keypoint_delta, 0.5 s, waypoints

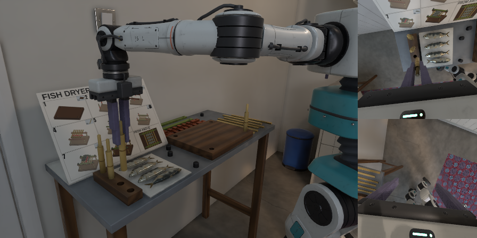R 746 149 1059, 0 100 0, 82 0 -57, 128. L -159 248 591, -1 100 0, 68 1 73, 16. Base. Camera 412, 0 31 95, 100 0 0

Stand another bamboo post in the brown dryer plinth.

R500500500 L651501615491499487513500511 B500500500
